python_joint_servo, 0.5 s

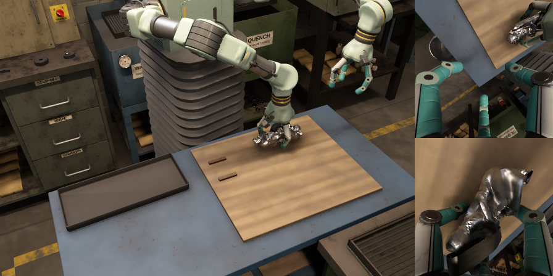R joints 103 -3 -129 85 -88 62 71, 484 41 27, 0 0 -100, -98 19 0, 64, tips 0 -40 147, 35 20 147, -35 20 147. L joints 102 48 -100 85 -100 100 -96, 537 269 182, -5 -25 -97, -18 -95 26, 84, tips 0 50 147, 43 -25 147, -43 -25 147. Torso joints 379. Camera 1253 -711 921, -65 40 -64, 55 83 -4
right.servo_j([1.790, -0.044, -2.244, 1.488, -1.530, 1.089, 1.239])
right.gripper.move(0.064)
right.move_thumb(0.000, -0.040, 0.147)
right.move_index(0.035, 0.020, 0.147)
right.move_middle(-0.035, 0.020, 0.147)
left.servo_j([1.775, 0.838, -1.743, 1.489, -1.737, 1.744, -1.678])
left.gripper.move(0.084)
left.move_thumb(0.000, 0.050, 0.147)
left.move_index(0.043, -0.025, 0.147)
left.move_middle(-0.043, -0.025, 0.147)
torso.move(0.379)

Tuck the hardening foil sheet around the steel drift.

right.servo_j([1.787, -0.044, -2.247, 1.487, -1.533, 1.086, 1.240])
right.gripper.move(0.000)
right.move_thumb(0.000, -0.012, 0.138)
right.move_index(0.002, 0.001, 0.133)
right.move_middle(-0.003, 0.001, 0.133)
left.servo_j([1.775, 0.838, -1.743, 1.490, -1.737, 1.744, -1.678])
left.move_middle(-0.044, -0.025, 0.147)
